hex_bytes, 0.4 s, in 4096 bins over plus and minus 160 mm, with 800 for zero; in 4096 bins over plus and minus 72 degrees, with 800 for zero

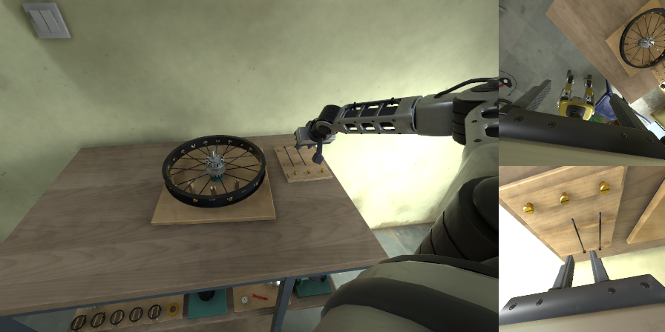R 192 426 640, -8 79 61, -99 1 -14, 30. L -266 -5 163, 0 100 0, 77 0 64, 110. Base. Head -39 39. Camera 505, 0 63 78, 100 0 0

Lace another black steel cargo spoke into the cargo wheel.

845819A57800800800BB3800800800800800800000800800800800800
